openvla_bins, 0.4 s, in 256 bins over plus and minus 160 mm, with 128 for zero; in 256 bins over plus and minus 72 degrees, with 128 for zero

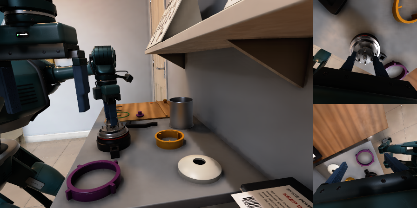R -179 1 296, 4 97 25, -100 2 6, 110. L -153 53 605, 4 97 24, 50 19 -85, 49. Base. Camera 286, -4 -97 -25

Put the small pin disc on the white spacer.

128 128 128 128 128 128 255 128 128 128 128 128 128 149 128 128 128
